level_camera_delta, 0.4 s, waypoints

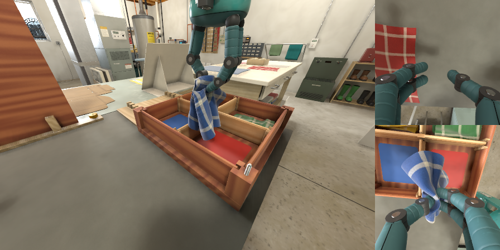R 45 58 249, 1 100 0, 82 -1 -58, 0, tips 0 -10 146, 12 6 147, -12 5 147. L -333 137 -35, 0 100 0, 72 0 -69, 30, tips 0 24 145, 12 -23 147, -12 -23 146. Base. Head -45 32. Camera 248, 0 53 85, 100 0 0

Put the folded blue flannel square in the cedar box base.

R429577567500501501500t500521489i500484492m500484492 L500500500500500500499t500500500i500500500m500500500 B500500500
